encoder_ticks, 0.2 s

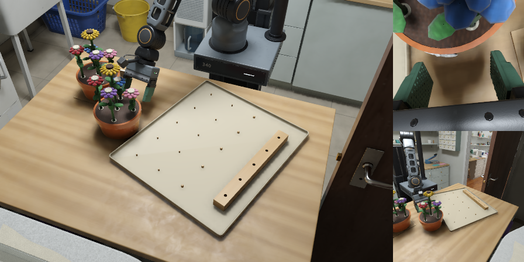R joints 25 23 120 83 10 83, 518 -182 64, 58 -9 -81, -15 -99 0, 76. Torso joints 509. Base. Camera 1383 331 898, -66 -23 -71, -34 94 2
2337,2314,3418,2991,2160,2997,76,509,0,0,2048

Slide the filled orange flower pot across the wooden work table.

2334,2322,3404,2961,2160,3029,76,509,0,0,2048
